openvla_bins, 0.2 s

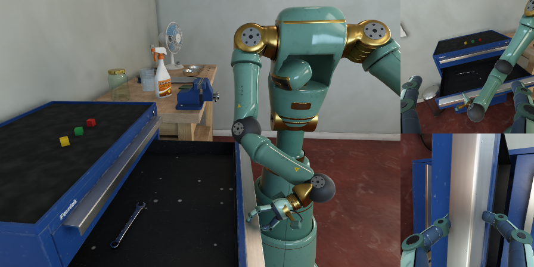R 124 213 576, -85 52 7, -50 -76 -42, 23, tips 0 -16 96, 0 18 96. L 401 -116 430, -95 7 29, 28 -18 94, 83, tips 0 50 96, 0 -49 97. Camera 496, -2 -91 -41

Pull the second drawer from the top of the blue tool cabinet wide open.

141 128 126 128 128 128 26 128 128 128 128 128 128 128 128 128 128 128 128 255 128 128 128 128 128 128
